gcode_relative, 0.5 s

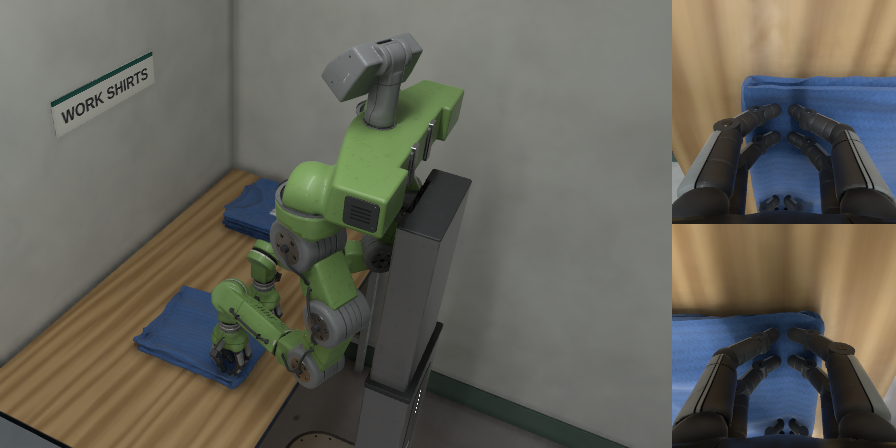R 313 -71 825, 0 0 -100, -100 1 0, 7, tips 18 -11 147, 18 11 147, -18 11 146, -18 -11 146. L 314 102 825, 0 0 -100, 100 0 0, 6, tips 18 11 147, 18 -11 146, -18 -11 147, -18 12 147. Base. Camera -308 1130 2195, 27 -76 -59, -91 -40 9

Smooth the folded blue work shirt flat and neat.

T1 G91 G1 X-6.9 Y0.3 Z0.1 A0.0 B0.0 C0.0 S8.0
T2 G91 G1 X-7.3 Y0.5 Z1.0 A0.0 B0.0 C0.0 S6.9
